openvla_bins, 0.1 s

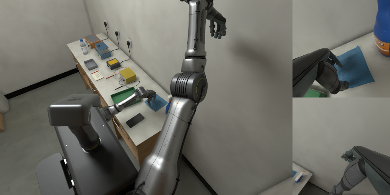R 271 -276 789, 3 67 74, 83 -43 36, 114, tips 18 -13 147, 25 124 148, 5 125 149, -15 125 145, -33 123 122. L 50 38 1518, 4 65 76, -56 64 -52, 34, tips 18 -20 148, 18 -91 149, 8 -52 88, -12 -48 78, -25 -46 71. Camera 2038, -3 -67 -74

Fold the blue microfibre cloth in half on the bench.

128 128 128 128 128 128 255 128 128 128 128 128 128 128 128 128 128 128 128 128 128 128 132 123 125 128 133 133 82 128 127 128 128 128 128 128 128 128 128 128 128 128 128 128
